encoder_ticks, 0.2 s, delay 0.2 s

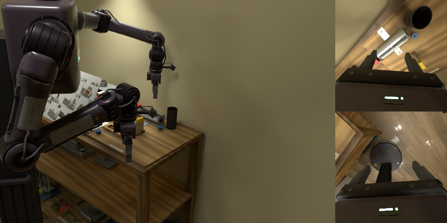R joints -22 9 -24 133 -5 -109 31, 288 -107 188, 0 0 -100, 0 -100 0, 110. L joints 72 64 -88 71 -75 -3 90, 490 464 173, 0 -1 -100, -12 -99 1, 73. Torso joints 930. Base. Camera 193 -1067 776, 22 89 -41, 98 -21 6
1795,2145,1773,3558,1987,807,2395,110,2871,2773,1050,2860,1199,2017,3073,73,930,0,0,2048

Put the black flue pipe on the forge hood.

1795,2145,1772,3559,1987,807,2397,110,2894,2597,1037,2720,1190,2011,2980,73,930,0,0,2048
